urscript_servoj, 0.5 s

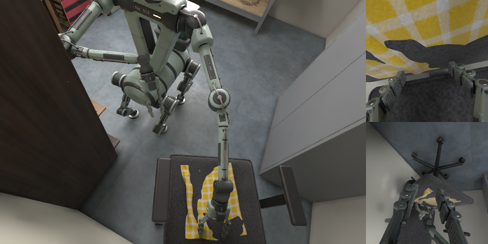R joints 72 7 -94 120 -144 75 -115, 392 206 617, 40 51 -77, -79 62 0, 40. L joints 66 46 -93 20 109 -25 -6, 733 681 482, 61 28 -74, -42 91 -1, 92. Torso joints 141. Camera 821 443 1373, -50 -11 -86, -44 89 14
servoj([1.2516, 0.1216, -1.6414, 2.0914, -2.5204, 1.3052, -2.0141]) # right
rq_move(168) # right
servoj([1.1435, 0.7946, -1.6307, 0.3562, 1.9104, -0.4307, -0.1108]) # left
rq_move(52) # left
set_torso([0.141])

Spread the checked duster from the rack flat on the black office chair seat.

servoj([1.2523, 0.1210, -1.6406, 2.0905, -2.5193, 1.3052, -2.0147]) # right
servoj([1.3789, 1.0147, -1.9003, 0.7779, 1.6877, -0.5236, 0.2729]) # left
rq_move(45) # left
